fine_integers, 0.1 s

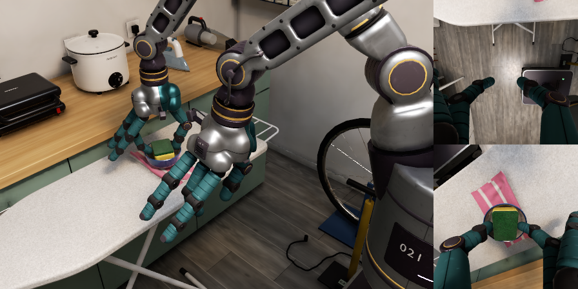R 309 -798 956, 0 -1 -100, 87 -49 1, 63, tips 0 -48 231, 37 160 211, 0 44 234, -37 158 213. L 466 -396 1066, 10 -16 -98, -99 2 -10, 59, tips 0 45 232, 37 -164 206, 0 -42 235, -37 -165 206. Camera 963 127 1709, -58 -59 -56, -70 71 -2
30937,-79822,95638,27009,15883,3,6335,0,-4770,23120,3685,15953,21094,0,4395,23356,-3685,15765,21253,46588,-39615,106576,21489,-22176,2838,5927,0,4515,23204,3685,-16385,20638,0,-4242,23478,-3685,-16453,20642

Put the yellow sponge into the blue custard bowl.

30937,-79843,96271,27011,15880,3,7325,0,-5271,23169,3685,16488,20556,0,4821,23433,-3685,16408,20673,46584,-39612,106573,21491,-22175,2837,5910,0,4466,23190,3685,-16343,20708,0,-4204,23473,-3685,-16370,20662
